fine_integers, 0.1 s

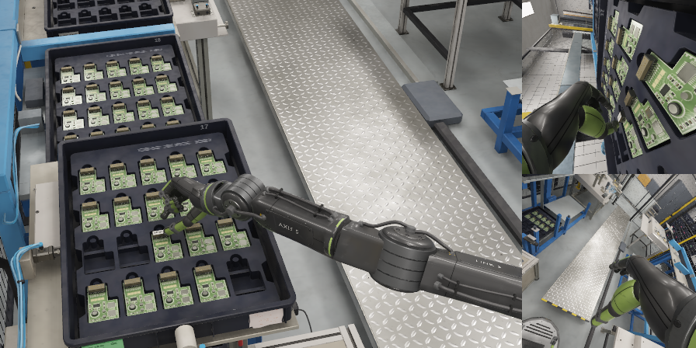R 361 22 268, 0 0 -100, 100 0 0, 96, tips 15 -12 123, 21 106 124, 4 106 125, -13 107 122, -28 104 102. L 508 843 67, 8 72 -69, -99 0 -12, 13, tips 15 -27 125, 15 -67 125, 7 -43 74, -10 -40 66, -21 -39 59. Camera -582 899 1018, 77 -17 -61, -23 -97 -1
36081,2200,26777,-22224,-22192,37,9600,1493,-1194,12310,2112,10563,12425,394,10617,12530,-1256,10667,12163,-2816,10435,10223,50831,84261,6735,-17537,16656,6273,1345,1493,-2679,12460,1482,-6722,12518,654,-4327,7422,-973,-4012,6629,-2087,-3886,5937

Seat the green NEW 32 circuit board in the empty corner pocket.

36087,2195,26776,-22224,-22192,14,9600,1493,-1192,12310,2112,10562,12425,393,10616,12531,-1256,10666,12164,-2816,10434,10224,50867,84378,6312,-17526,16659,6282,1271,1492,-2749,12460,1481,-6627,12518,630,-4372,7393,-978,-4016,6648,-2089,-3900,5934
